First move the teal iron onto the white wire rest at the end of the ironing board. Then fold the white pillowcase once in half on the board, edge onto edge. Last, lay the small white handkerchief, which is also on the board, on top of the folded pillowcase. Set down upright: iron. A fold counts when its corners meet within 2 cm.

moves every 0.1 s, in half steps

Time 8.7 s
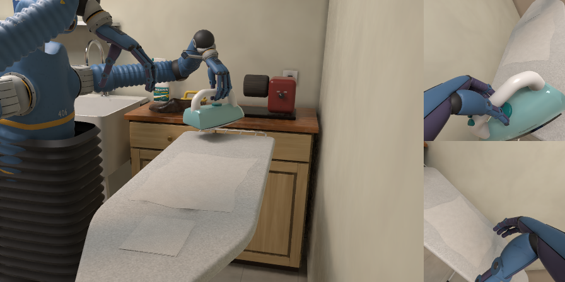C517 R450537497500600500598500478116t515473639i523611642m506611642r489611637e348546430 L511566622500600500440500580013t514479645i523448642m506454642r489444638e463553752

L521492537500538500500
L519492535500538500500
L519492537498538500500
L519490537498538500500e494512509
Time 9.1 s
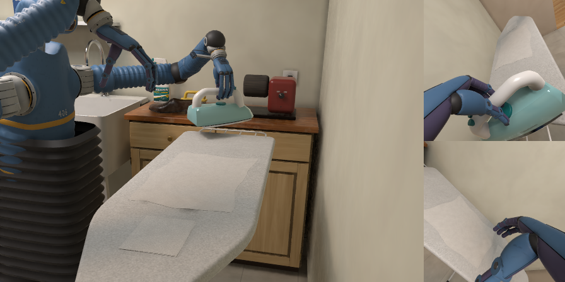C517 R451537497500600500598500478116t515473639i523611642m506611642r489611637e348546430 L515566629500600500464500593013t514479645i523448642m506454642r489444638e461557755

L519492537500538500500
L519490535500538500500m500504498r501507497
L520490533500538500500
L519492535500536500500
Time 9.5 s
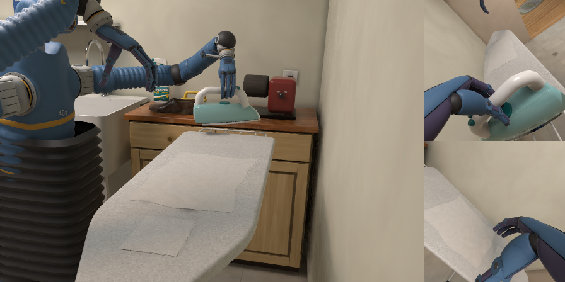C517 R451537497500600500598500478116t515473639i523611642m506611642r489611637e348546430 L520567636499600500491500600013t514479645i523448642m506454642r490444638e460560755

L519492535500536500500
L517492534500536500500
L516498530500534500500e509506488
L515506526500530498500
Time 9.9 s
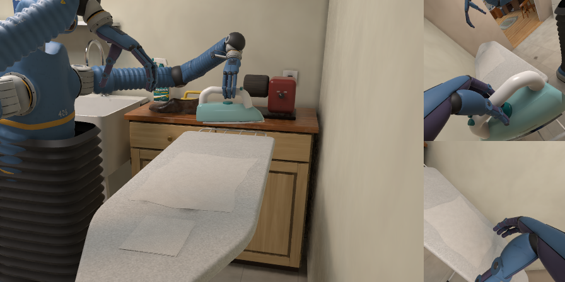C517 R451537497500600500598500478116t515473639i523611642m506611642r489611637e348546430 L524568643499600500516500599013t514479645i523448642m506454642r490444638e461562754

L512522521500520498500
L508536518
L504540511
L499530506500500500500
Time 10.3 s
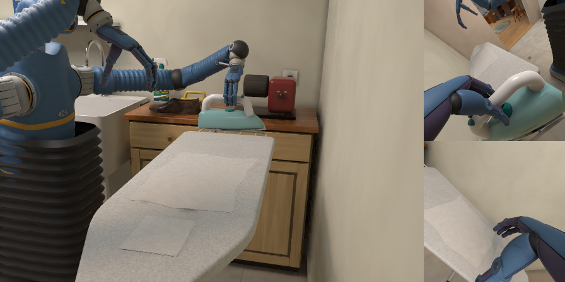C517 R451537497500600500598500478116t515473639i523611642m506611642r489611637e348546430 L526577646500600500522500597013t514479645i523448642m506454642r490444638e461566755

L496512501
Lt503476499i496517493m500503499r500506497
hold
hold
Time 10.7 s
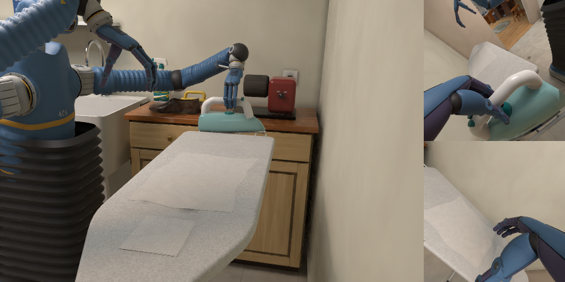C517 R451537497500600500598500478116t515473639i523611642m506611642r489611637e348546430 L526579646500600500523500597012t515478646i522447643m506454642r490445637e460567755

Li498519492
hold
L498490502
L498494502
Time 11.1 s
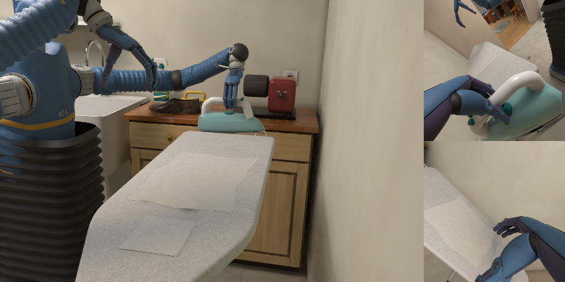C517 R451537497500600500598500478116t515473639i523611642m506611642r489611637e348546430 L526579646500600500522500597012t515478646i524448642m506454642r490444637e460567755

L498498502
L498502502
L498502502
L498500500e500502498
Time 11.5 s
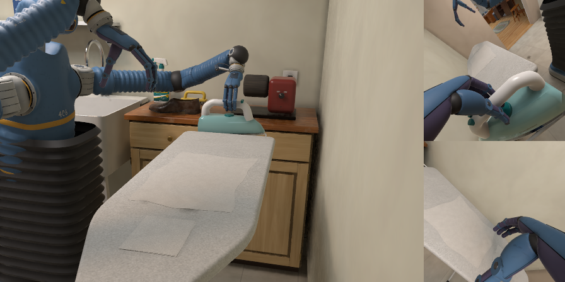C517 R451537497500600500598500478116t515473639i523611642m506611642r489611637e348546430 L526582646500600500522500597012t515478646i524448642m506454642r490444637e460569755

L498498500e500500498
L498504500e500504498
L498508500e500508498
L496488499t501477498i496516493m500502499
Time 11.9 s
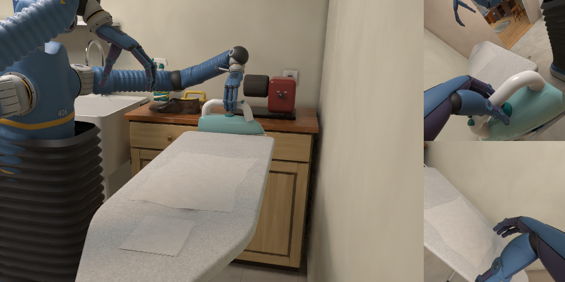C517 R450537497500600500598500478116t515473639i523611642m506611642r489611637e348546430 L526582646500600499522501598012t515479646i524449642m506454642r490444637e460568756

hold
hold
hold
hold
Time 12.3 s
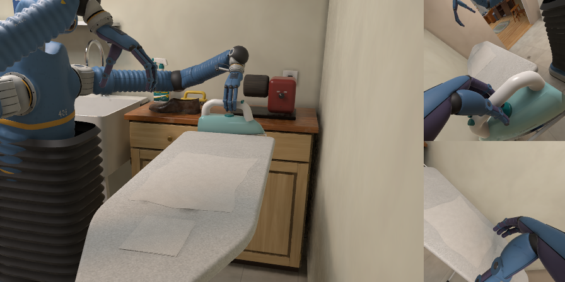C517 R451537497500600500598500478116t515473639i523611642m506611642r489611637e348546430 L526582646500600500522500597013t514479646i523449642m506454642r490444637e460568755

hold
Rt500503501i500497500m500497500r500497500 L498496502t501488500i498508497m500501500r500503499
R498494502t500506502i500493500m500493500r500493500 Lt500501500i500501500m500501500r500501500
Rt500509502i500491500m500490500r500490500 Li500499500m500499500r500499500
Rt500510501i500490500m500490500r500490500
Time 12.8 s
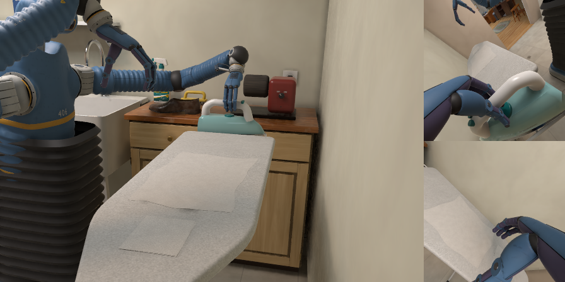C517 R451537497500600500598500478109t515480641i523603642m506604642r489604637e348546431 L526582646500600500522500597017t514482645i524447643m506453643r490443638e460568756

Rt500508503i500490500m500490500r500490500 Lt501499500m500498499r500499499
Rt500508501i500490500m500490500r500490500 Li500500499r500499499
Rt500511500i500490500m500490500r500490500 Lt501503500i500496500m500494500r500495499
Rt500509500i500499500m500499500r500495500 Lt501509499i500488499m500487500r500490500
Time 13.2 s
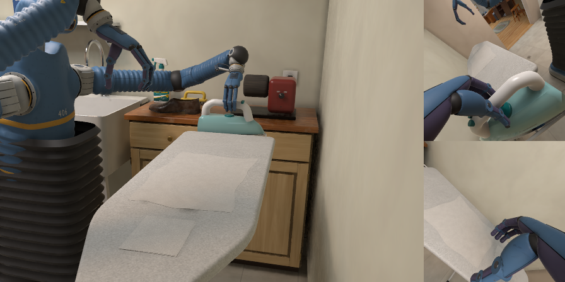C517 R451537497500600500598500478082t515493643i523590642m506590642r490590637e348546431 L526582646500600500522500597021t514484645i523445642m506450642r489440637e460568756

Rt500504503i500499500m500501500r500498500 Lt501515498i499482499m500485499r500488500
Rt500493501i500498500m500498500r500499500 Lt500515498i500485500m500486500r500488500
Rt500497497i500495500m500495500r500496500 Lt500511498i500489501m500484501r500490500
Rt500501496i500495500m500495500 Lt500509498i500491501m500484501r500491500
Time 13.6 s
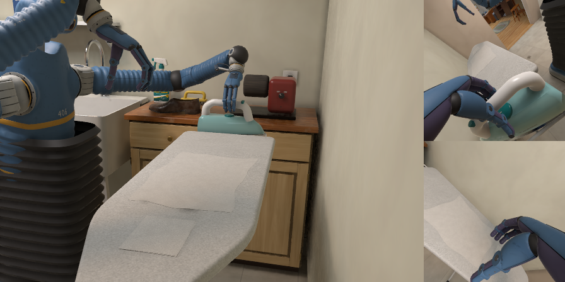C517 R450537497500600500598500478083t515491644i523588642m506589642r490588637e348546431 L526582646500600500522500597055t515499643i523427642m506433642r489426637e460568755

Rm500496500 Lt500509498i500491500m500486500r500491500
Rt500504500 Lt500506499
Rt500505501 Lt500502500
Rt500508502i500495499m500498499 Lt500499500
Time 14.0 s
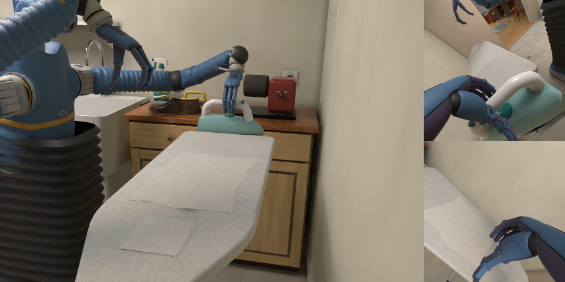C517 R451537497500600500598500478073t515496642i523584642m506584642r490585637e348546431 L526582646500600500522500597077t515509642i523417642m506416642r489416637e460568755

Rt500516504i499490499m500495499 Lt500497500
Rt499500500i500501500m500501500
Lt500497500
Rt500493498 Lt500497501
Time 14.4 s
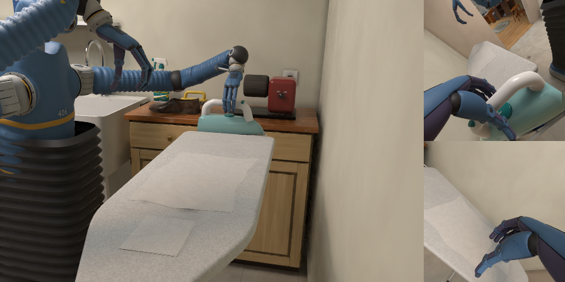C517 R451537497500600500598500478067t514501643i523582642m506583642r490585637e348546431 L526582646500600500522500597074t515506642i523416642m506416642r489415637e460568756

hold
Lt500498501
Lt500498500
L498494502
hold
R498494502
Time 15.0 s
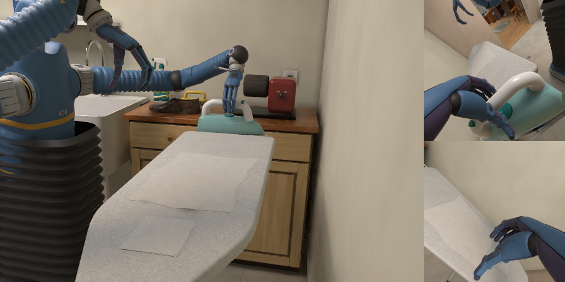C517 R451537497500600500598500478070t515499643i523583642m506584642r490585637e348546431 L526581646500600500522500597070t515502642i523416642m506416642r489415637e460568756

R500496500
R502502498 L500494502
R505510495
R508512493
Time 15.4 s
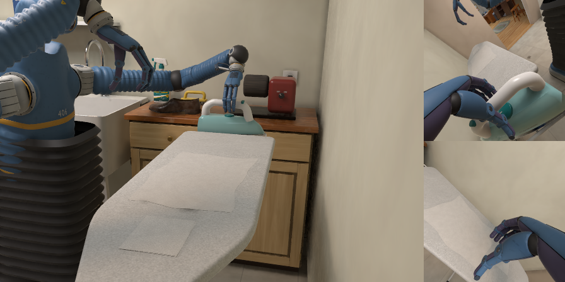C517 R451538496500600500598500478070t515499643i523583642m506584642r490585637e348546430 L526581646500600500522500597070t515502642i523416642m506416642r489415637e460568755

R510512490
R513514488 L498496502
R515516485 L498486502
R518520483 L498472502
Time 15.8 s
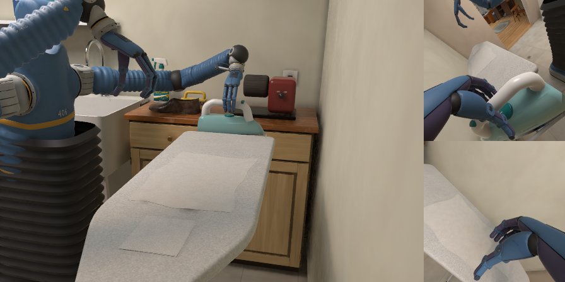C517 R454541494500600500598500478070t515499643i523583642m506584642r490585637e347548430 L526581646500600500522500597070t515502642i523416642m506416642r489415637e460568755

R518522481 L498448502
R520526482 L498422502
R522526482 L498406491500498500500e517460477
R523526480 L495408476500492500500
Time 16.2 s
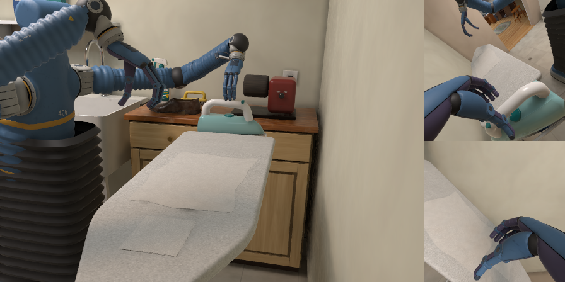C517 R459547489499600500598501478070t515499643i523583642m506584642r490585637e346550430 L526567645500600500522500598070t515502642i523416642m506416642r489415637e462562753

R521524478 L493430458500484500500
R521526480 L489460445500472500500
R522526482 L487486436500466500500
R523524480 L487496436500462500500e513486478
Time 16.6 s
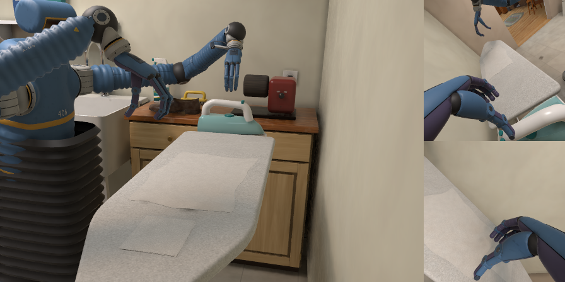C517 R464554485500600500598501478070t515499643i523583642m506584642r490585637e346552430 L524557634499600500504500600070t515502642i523416642m506416642r489415637e466557747

R523524480 L487500436500462500500e513484478
R523526480500502500500e506506501 L487500434500462498500e513484476
R522526482 L487502434498464498500
R523522480 L489500434498464498500
